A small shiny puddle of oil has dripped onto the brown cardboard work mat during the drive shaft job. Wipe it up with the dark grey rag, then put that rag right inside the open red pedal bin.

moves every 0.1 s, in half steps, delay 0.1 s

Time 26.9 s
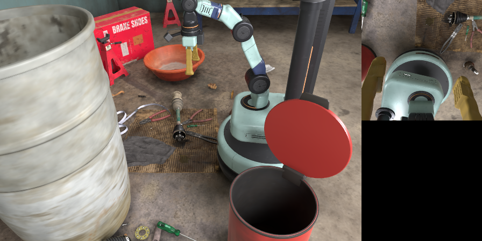C538 R500624491500600500524500597100e543591492

hold
R500504500
R500516500e500516500
R500532500e500534500
R500546500e503544501
R500554500e506542499
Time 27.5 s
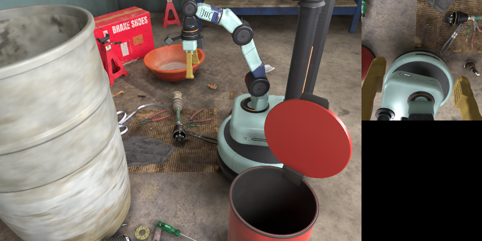C538 R499629491500600500524500597100e544594492

R500552500e506542499
R500544500e502542499
R500540500e500542500
R500540500e500542500
R500542500e500542500
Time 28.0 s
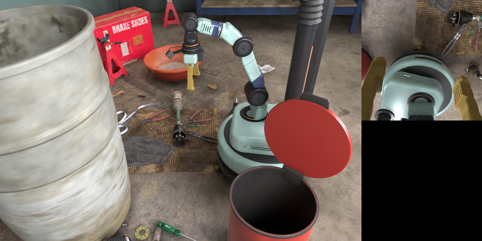C538 R499641491500600500524500597100e545605492

R500540500e500542500
R500532500e496544500
R500518500e491534500
hold
hold
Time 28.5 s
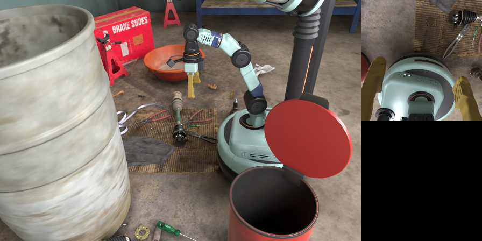C538 R499649491500600500524500597100e544615492

R500500500
hold
hold
R485524507502500504460
R471548513501500508460
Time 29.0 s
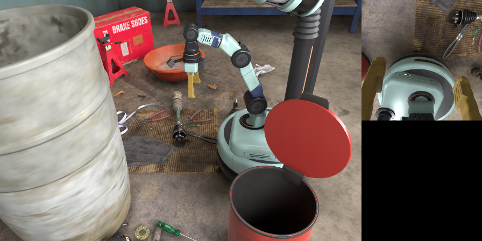C538 R499649491500600500524500597100e543615492

R458568519502498510460
R450578520501498513500
R444586523502498514460
R444586523505498515500
R445586524505498515500
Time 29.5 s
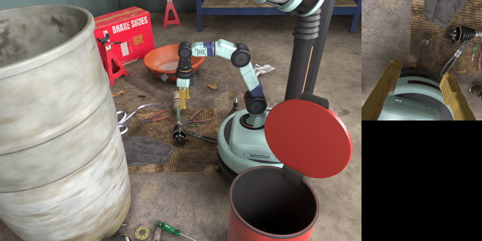C538 R487669496491600501522501598060e544615493

R444588523503498516500
R443588523503498516500
R443586523505500515500
R445586524505498515500
R445588524503498516500
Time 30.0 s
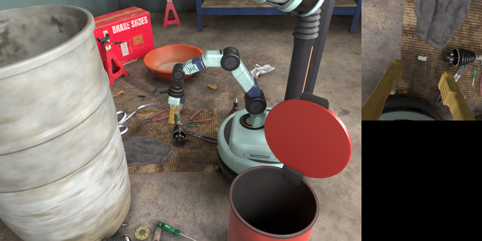C538 R473692502479598504521500598056e535619495

R444588523503498516500
R443588523503498516500
R444588523503498516500
R449590523505500515500
R452590519505500515500
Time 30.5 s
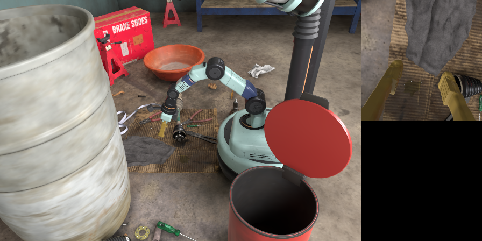C538 R458715508467594506519501598056e521630498

R455592518504498514500
R460596518502498510500
R465596515
R473586512
R478574510
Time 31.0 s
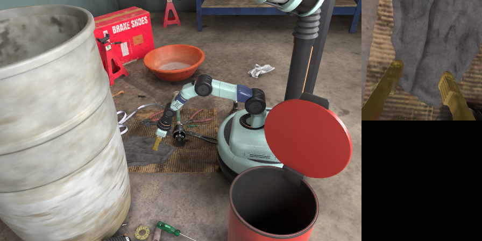C538 R448739512461592507518500598056e510650501

R484560507
R489546505
R495526502
hold
hold
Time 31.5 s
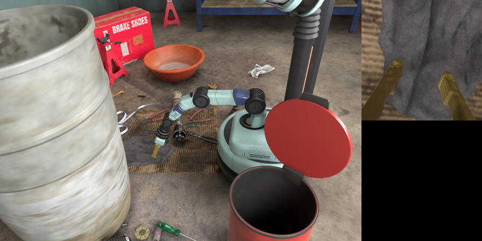C538 R445751514460591507518500598056e507665502

hold
R498512501
R498524501
R500524500
R500516500
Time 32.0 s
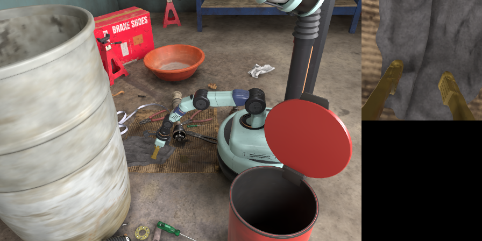C538 R445755514460591507518500598056e507668502

R500510500
R500508500
hold
hold
R502508499500500500490
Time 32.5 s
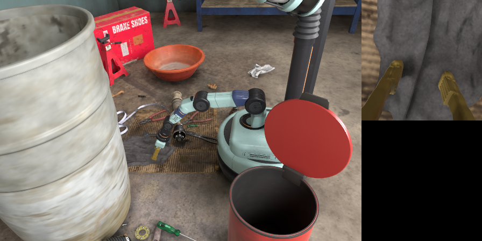C538 R445756514460591507518500598056e507670502

R502508499500500500490
R502508499499500498490
hold
R502508499499500498490
R502508499500500500490
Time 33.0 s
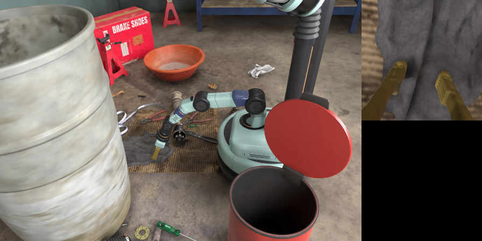C538 R444756514460591507518500598046e507670502

R502508499500500500490
R502508499500500500490
R502506499499500498490
R502506499499500498490
R503506501500500500490
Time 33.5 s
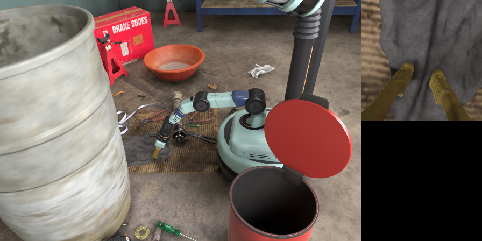C538 R444756514460591507518500598023e507671502

R503506501500500500490
R502504499499500498492
R502504499499500498493
hold
R502502499500500500495
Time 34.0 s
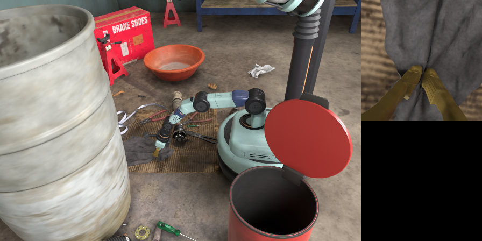C538 R445757514460591507518500598003e507671502

hold
hold
hold
hold
hold
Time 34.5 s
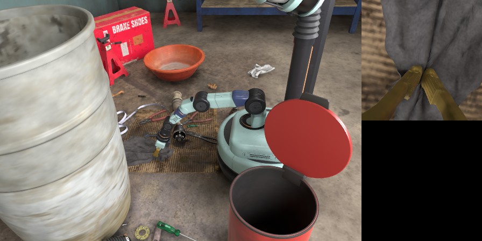C538 R445757514460591507518500598002e507671502

R518480492499500494500
R539462485498500486500
R559460476496498476500
R578476468494498468500
R589490463493498464500
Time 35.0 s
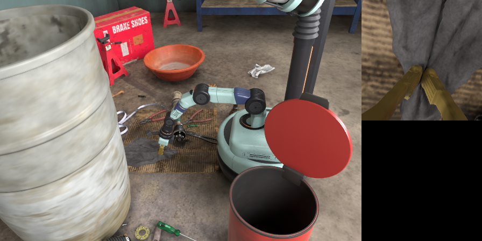C538 R454750510471596505517500599002e508661501

R590502462493496464500
R583514465494496468500
R572526470495498474500
R555534476497500484500
R540532482498500490500
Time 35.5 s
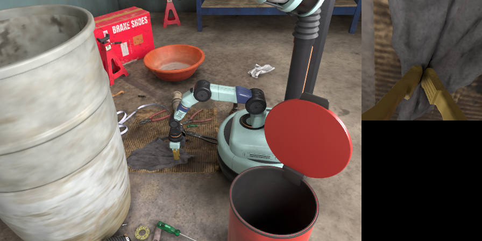C538 R474753501497600500515500599002e508654498

R522520490
hold
hold
hold
hold
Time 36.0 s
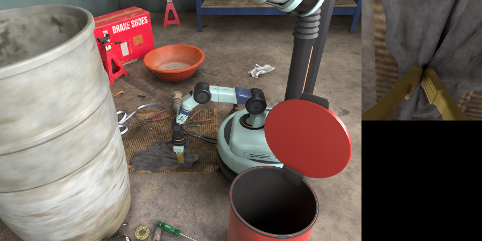C538 R478757499499600500515500599002e508656497

hold
hold
hold
R501502502
R504504498
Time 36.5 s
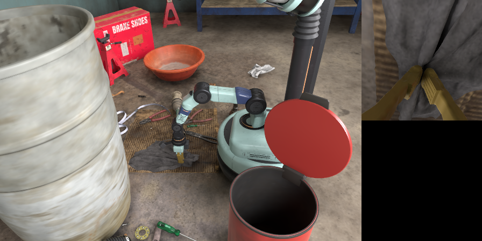C538 R478757499499600500515500599002e508656497

R519504485
R537502475
R551502492
R554504522
R538504551
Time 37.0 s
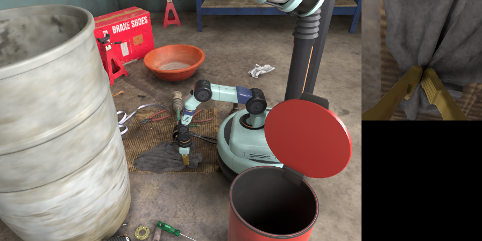C538 R486757498499600500515500599002e508653495

R517502567501500497500
R488502562
R466504546
R449504514
R445504481
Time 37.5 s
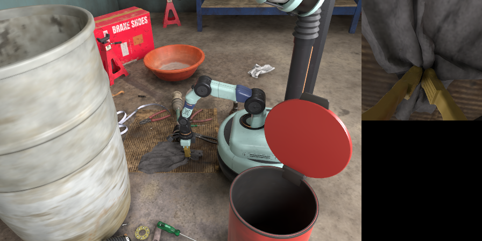C538 R486757511500600499515501599002e510653505

R458504449
R480504430
R510504434
R534504454
R552504488
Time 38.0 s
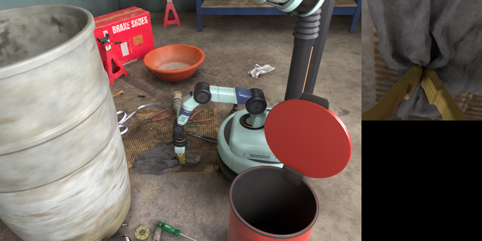C538 R481757498499600501515499599002e508656496

R555504521
R540504550
R519504566
R490504561
R466506546
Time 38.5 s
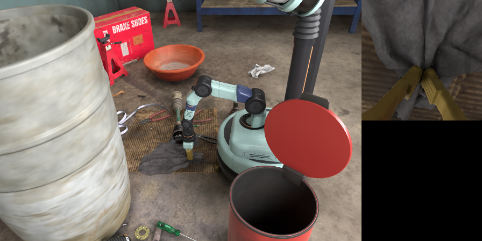C538 R489757507500600499515501599002e510652502

R449506514
R445504481
R458504449
R479504433
R509504437
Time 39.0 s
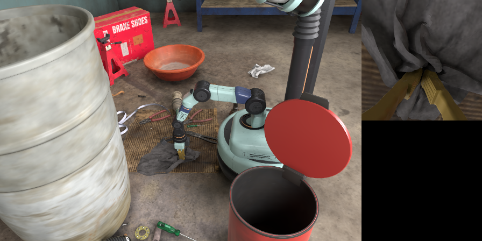C538 R479757504500600501515499599002e508657501

R535504456
R550504489
R551504521
R536504547
R518504560
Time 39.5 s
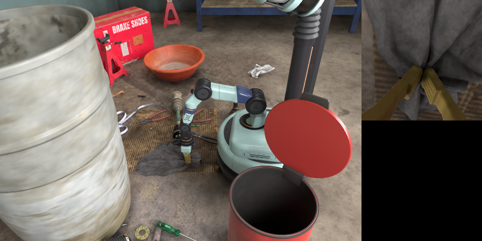C538 R488757500499600500515501599002e509652497

R491504554
R469506538
R456506509
R455504483
R469504459
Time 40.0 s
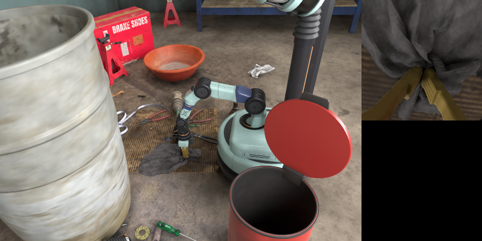C538 R483757509501600500515500599002e509655504

R485504447
R507504453
R525504467
R536504493
R537504514
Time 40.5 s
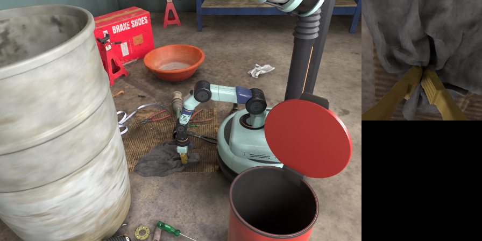C538 R483757499499600500515500599002e508654497

R525504532
R512504541
R493506538
R479506527
R470504507
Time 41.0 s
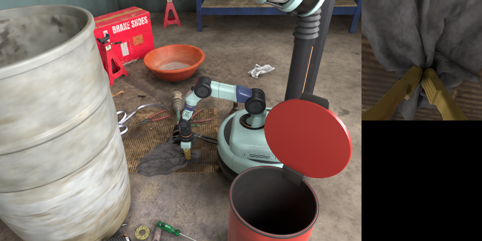C538 R487758506500600499515501599002e509653502

R471504489
R480504474
R488504468
R496504476
hold
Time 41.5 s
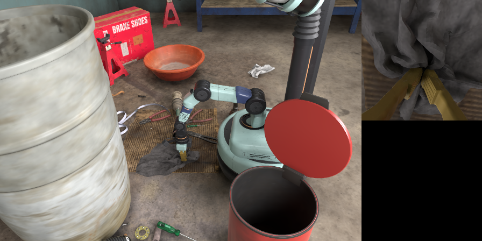C538 R482757503500600501515499599002e508655499

hold
hold
hold
R499476498
R499444498
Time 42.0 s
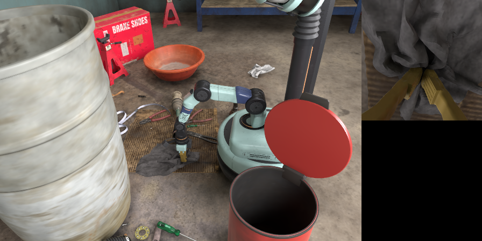C538 R482757502500600500515500599002e508655499

R500414496
R501400493
R505394487
R509396476499498498500
R515402465497490503500
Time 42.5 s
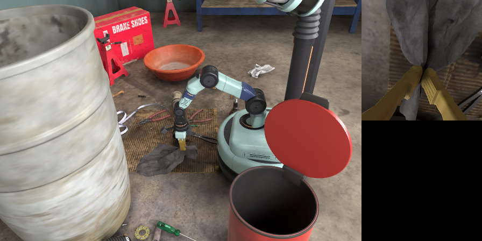C538 R482733500499600500515500599002e515638497

R517408455497480508500
R520416447494472511500
R525422438494466511500
R527426429492464512500
R530430421492464512500
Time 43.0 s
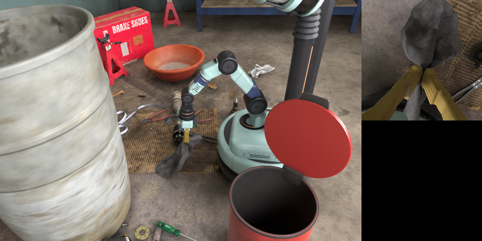C538 R488711487490599496493503600002e532621491

R533432417493464514500
R533432417493464514500
R533432417490464513500
R534432415490464513500
R534432415492464512500
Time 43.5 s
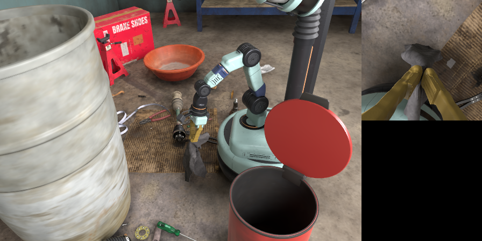C538 R496693466479597487463505593002e550614489

R534432415493464514500
R534432415491464515500
R533432417490466513500
R530440425491468510500
R526448436493472510500
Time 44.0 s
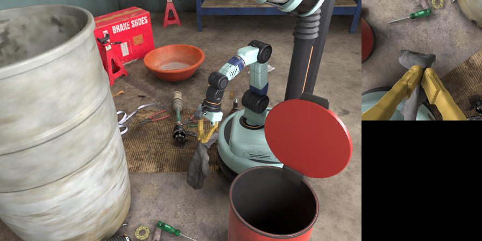C538 R505676445472593475436502577002e560612491

R522458446495478509500
R517466460496482506500
R509480476497490503500
hold
hold
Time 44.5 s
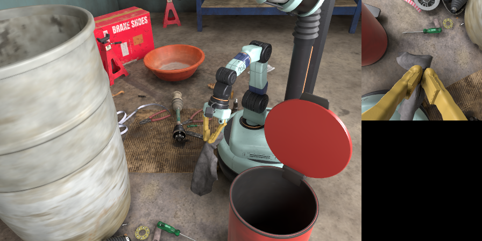C538 R509667434471590468426500567002e560612491

hold
hold
hold
hold
hold
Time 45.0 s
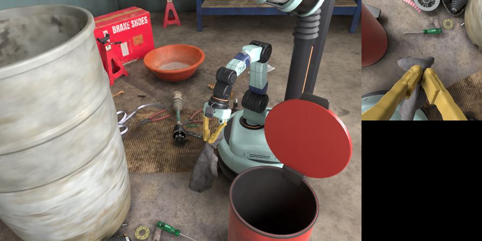C538 R509667434471590468426500567002e560612491

hold
hold
hold
hold
hold
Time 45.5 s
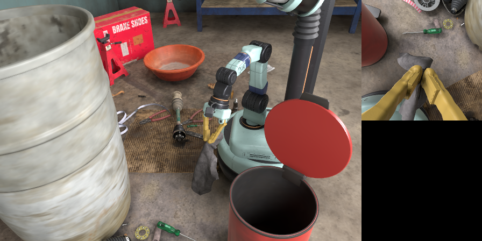C538 R509667434471590468426500567002e560612491

hold
hold
hold
hold
hold
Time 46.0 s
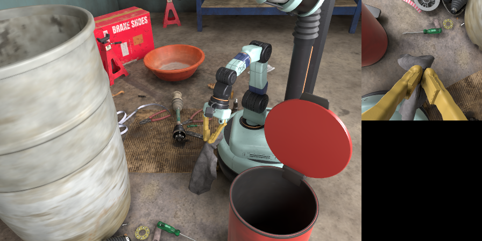C538 R509667434471590468426500567002e560612491

hold
hold
hold
hold
hold
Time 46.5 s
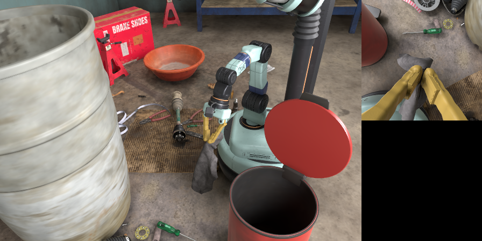C538 R509667434471590468426500567002e560612491

hold
hold
hold
hold
hold
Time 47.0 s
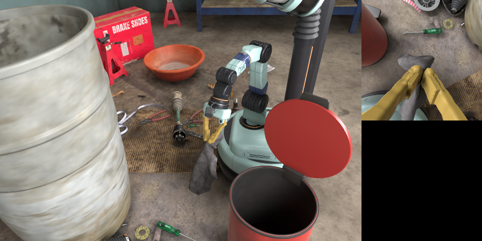C538 R509667434471590468426500567002e560612491

hold
hold
hold
hold
hold
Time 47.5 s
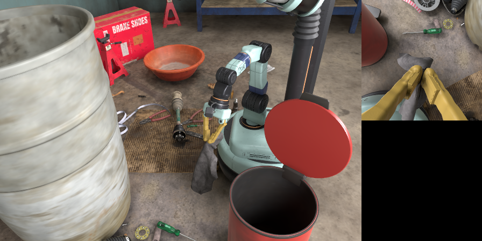C538 R509667434471590468426500567002e560612491

hold
hold
hold
hold
hold
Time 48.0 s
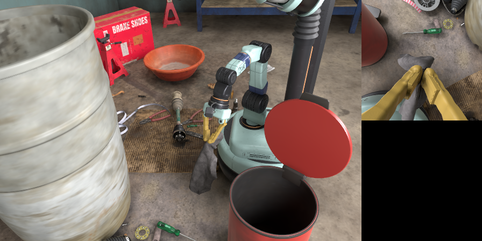C538 R509667434471590468426500567002e560612491

hold
hold
hold
hold
hold
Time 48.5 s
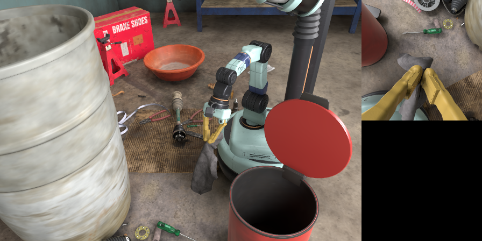C538 R509667434471590468426500567002e560612491

hold
hold
hold
hold
hold
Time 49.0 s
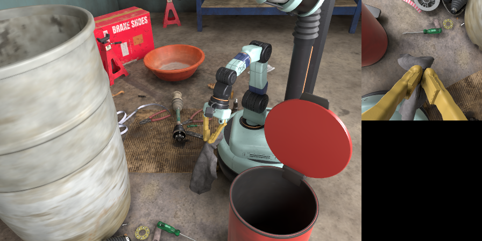C538 R509667434471590468426500567002e560612491

hold
hold
hold
hold
hold
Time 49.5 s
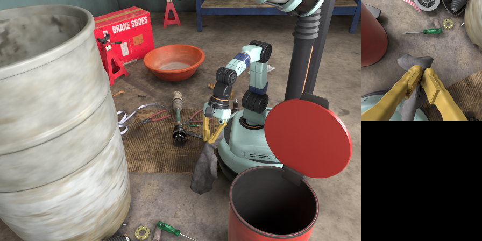C538 R509667434471590468426500567002e560612491

hold
hold
hold
hold
hold
